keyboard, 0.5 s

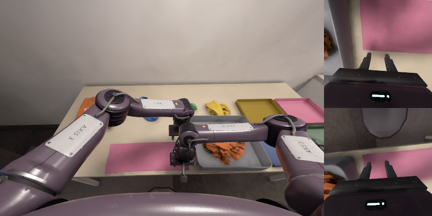R 90 669 164, 0 100 0, -100 0 0, 40. L 91 671 315, -1 100 -1, -100 -1 0, 40. Base. Head 0 50. Camera 755, 0 77 64, 100 0 0

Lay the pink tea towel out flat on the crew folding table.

R> a2 s1 L> a1 B 0 -49 0.0
